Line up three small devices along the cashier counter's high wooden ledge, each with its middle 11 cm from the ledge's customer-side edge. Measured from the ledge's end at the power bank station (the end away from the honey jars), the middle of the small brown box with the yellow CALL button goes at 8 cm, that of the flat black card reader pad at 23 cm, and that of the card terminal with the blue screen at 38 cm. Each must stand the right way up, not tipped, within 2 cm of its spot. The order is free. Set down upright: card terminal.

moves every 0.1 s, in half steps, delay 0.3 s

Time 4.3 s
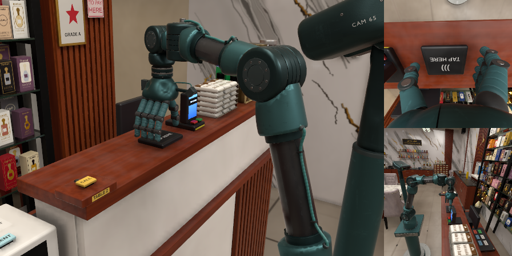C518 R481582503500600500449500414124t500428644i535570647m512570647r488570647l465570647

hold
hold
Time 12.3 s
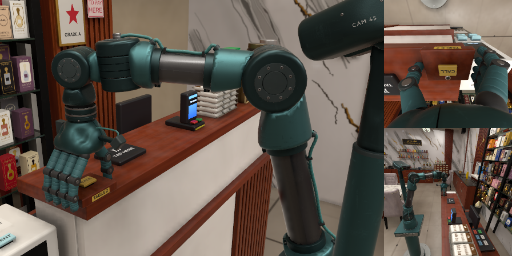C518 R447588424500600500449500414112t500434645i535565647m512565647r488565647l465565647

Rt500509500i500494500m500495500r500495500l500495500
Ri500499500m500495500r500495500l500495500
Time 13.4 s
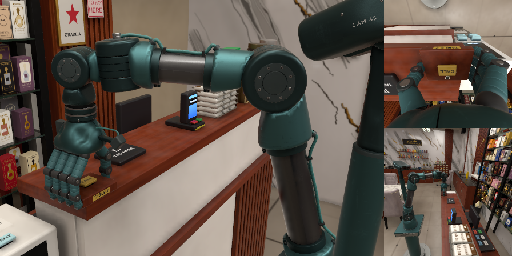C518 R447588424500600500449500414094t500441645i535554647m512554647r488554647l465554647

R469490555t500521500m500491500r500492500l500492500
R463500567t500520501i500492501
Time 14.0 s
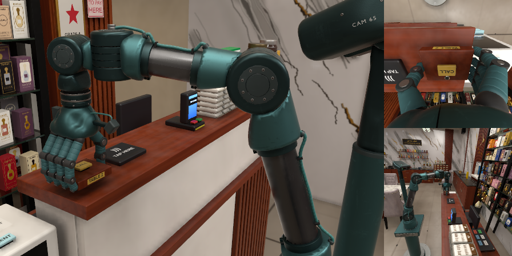C518 R441584434500600500449500414095t500441645i535554646m512554646r488554646l465553647

R495514507t500514502m500494501
R497508501r500495501
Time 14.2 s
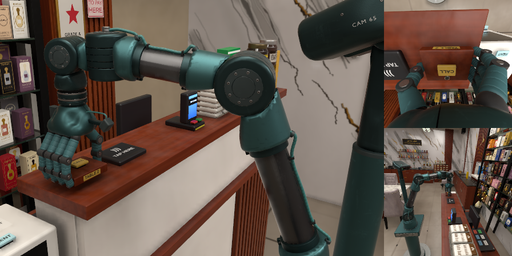C518 R438586440500600500449500414095t500440645i535554647m512554646r488554646l465554646

Rt500515501
R500502500
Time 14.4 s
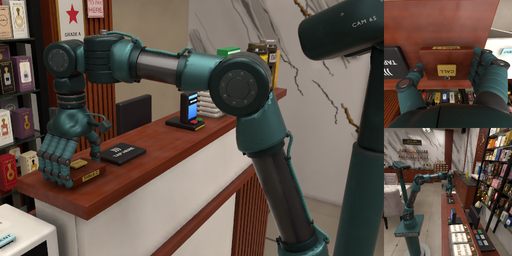C518 R437588442500600500449500414095t500440645i535554646m512554646r488554646l465554646

Rt500517501m500493500r500494500
Rr500493500
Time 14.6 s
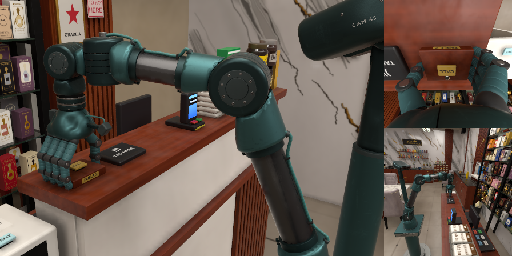C518 R437589442500600500449500414095t500440645i535554646m512554647r488554647l465554647

Rt500517501l500493500
Rt500509501i500497500m500496500r500497500l500497500
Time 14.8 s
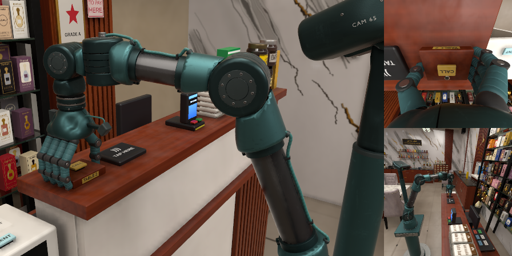C518 R437589442500600500449500414095t500440645i535554646m512554647r488554647l465554647

R500500500t500499500i500500501m500500501r500500501l500500501
Ri500501500m500501500r500501500l500501500
Rr500501500
Rt500499500i500501500m500501500r500501500l500501500
Ri500501500m500501500r500501500l500501500
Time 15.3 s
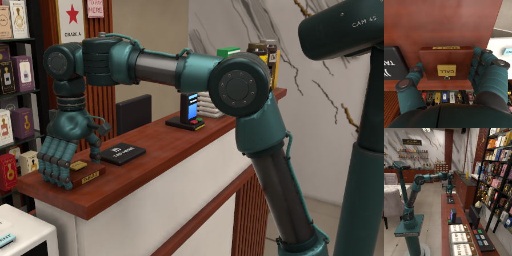C518 R437589442500600500449500414097t500439644i535555647m512555647r488555647l465555647

R500496500t500495500i500505500m500505500r500505500l500505500
R500488500t500493500i500508500m500508500r500508500l500508500
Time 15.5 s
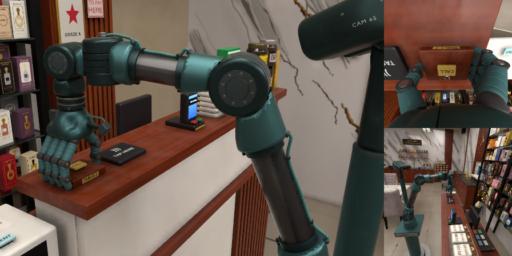C518 R437589442500600500449500414099t500438644i535556646m512555646r488555647l465555647

R500472500t500494500i500508500m500508500r500508500l500508500
R500452500t500497500
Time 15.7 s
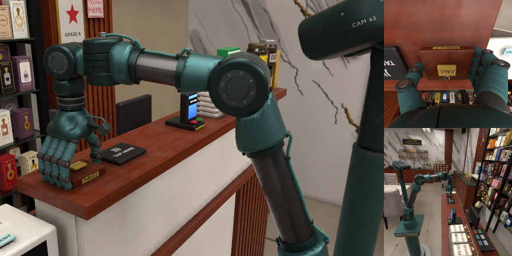C518 R437588442500600500449500414101t500437644i535557647m512557647r488557647l465557647

R505436504
R514428514t500501500
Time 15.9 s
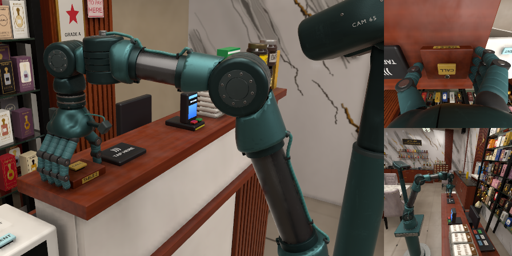C518 R437586442500600500449500414111t500433644i535563647m512563647r488562647l465562647

R531426531
R550430550
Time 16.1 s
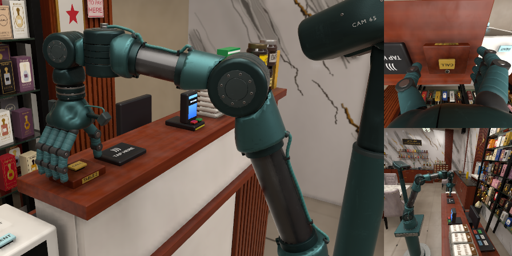C518 R437581442500600500449500414114t500432644i535564647m512564647r488564647l465564647

R566440569
R576458579
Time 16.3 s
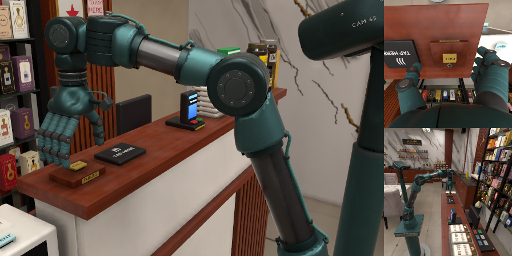C518 R439574444500600500449500414113t500433644i535565647m512564647r488564647l465564647

R579476582
R579490582
